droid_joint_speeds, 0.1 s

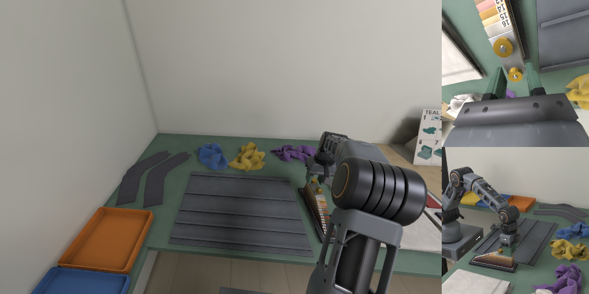R joints 19 31 84 0 66 164, 545 -163 104, 0 0 -100, 4 100 0, 38. Torso joints 405. Base. Camera 27 176 628, 80 9 -60, 11 -99 0

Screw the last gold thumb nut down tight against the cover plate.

[0.00, 0.00, 0.00, 0.00, 0.00, 0.00, 0.59, 0.000, 0.000, 0.000, 0.00]
